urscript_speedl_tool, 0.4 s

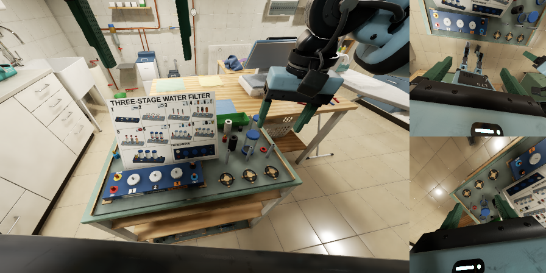R 179 211 254, 0 100 0, -98 1 21, 74. L -87 58 233, 8 100 -5, 100 -7 6, 110. Base. Head 3 45. Camera 1392, 0 71 71, 100 0 0

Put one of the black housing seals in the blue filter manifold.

speedl(in_tool([-0.037, -0.004, 0.238, -0.01, 0.00, 0.38]), a=5) # right
rq_move(83) # right
speedl(in_tool([0.000, 0.000, 0.000, 0.00, 0.00, 0.00]), a=5) # left
rq_move(0) # left
set_base([0.000, 0.000, 0.000])
set_head([0.00, 0.00])
